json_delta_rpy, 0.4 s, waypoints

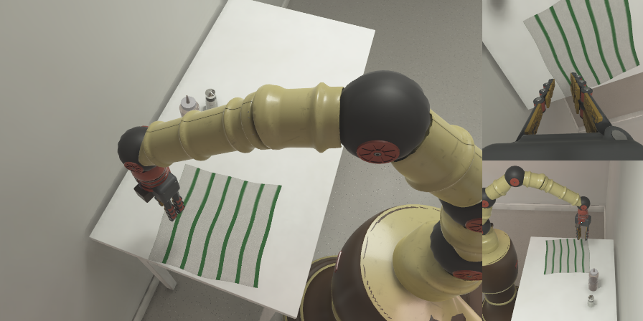R 664 82 1052, 0 -1 -100, -95 32 0, 36. Camera 376 341 1900, 17 -46 -87, -94 -35 0

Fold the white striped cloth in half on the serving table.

{"arm": {"position": {"x": 12.5, "y": 93.6, "z": -52.4}, "rotation": {"roll": 0.6, "pitch": -0.5, "yaw": 21.3}}}
